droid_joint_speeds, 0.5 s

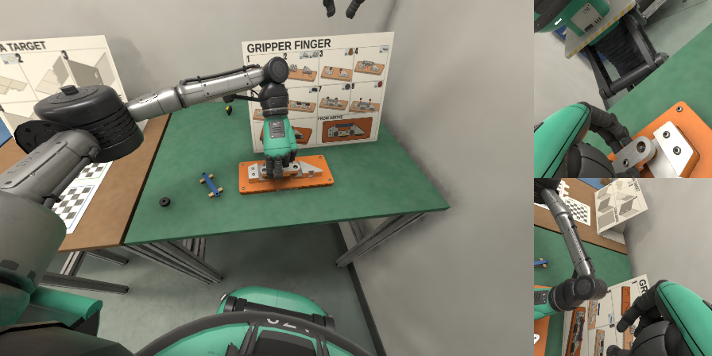R joints 117 23 -75 59 -65 86 149, 568 -39 353, 0 0 -100, 26 97 0, 7, tips 16 31 125, 15 63 125, 6 43 74, -10 41 66, -21 39 59. L joints 89 25 -86 78 117 -101 -111, 447 58 51, 1 -4 -100, 97 25 0, 20, tips 16 -30 124, 24 -66 125, 7 -65 124, -10 -43 56, -22 -42 51. Torso joints 229. Base. Camera 140 14 422, 59 12 -80, 17 -99 -2

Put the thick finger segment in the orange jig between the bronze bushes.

[0.00, 0.00, 0.00, 0.00, 0.00, 0.00, 0.00, 0.93, 0.000, 0.000, 0.000, 0.000, 0.000, 0.000, 0.000, 0.000, 0.000, 0.000, 0.000, 0.000, 0.000, 0.000, 0.000, -0.01, -0.01, 0.00, -0.01, -0.01, 0.00, -0.01, 0.94, 0.000, 0.000, 0.000, 0.000, 0.000, 0.000, 0.000, 0.000, 0.000, 0.000, 0.000, 0.000, 0.000, 0.000, 0.000, 0.000, 0.000, 0.000, 0.000]
